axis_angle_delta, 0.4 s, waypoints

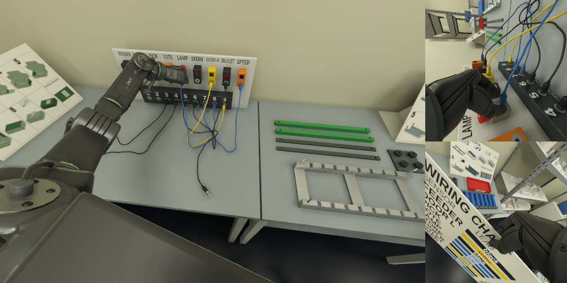R 288 -727 1272, -16 11 -98, 83 -52 -19, 0, tips 12 33 104, 18 43 105, 4 43 104, -11 41 102, -23 41 91. L 683 405 1035, 69 16 -70, -23 97 0, 15, tips 12 -20 104, 13 -58 106, 6 -36 59, -8 -34 53, -18 -33 47. Base. Head 23 54. Camera 120 26 1533, 53 23 -81, 39 -92 0

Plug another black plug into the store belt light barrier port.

right position: 0.0 0.0 0.1; rotation: -1.00 0.00 0.01 0.1; thumb: 0.2 2.9 -1.6; index: -0.3 -2.1 -1.2; middle: 0.0 -0.6 -0.3; ring: 0.1 -0.5 -0.2; little: 0.0 0.0 0.0
left position: -5.0 3.6 1.9; rotation: 0.04 -0.14 0.99 7.3; gripper: 1.4; thumb: 0.0 -0.1 0.1; index: 0.0 0.0 0.0; middle: -0.1 0.0 0.3; ring: 0.0 0.0 0.2; little: 0.1 0.0 0.1
base: 0.0 0.0 0.0
